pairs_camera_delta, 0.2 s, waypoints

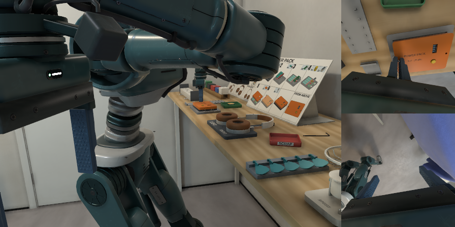R -113 70 251, 4 97 24, -28 25 -93, 110. L 173 -79 1523, 4 97 24, -21 25 -95, 6. Base. Camera 1200, -4 -97 -24

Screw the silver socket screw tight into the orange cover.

R: position x=+0 y=+0 z=+0 | L: position x=+0 y=+0 z=+0 rotation rx=+1.0 ry=+20.3 rz=+5.1 grip=-1
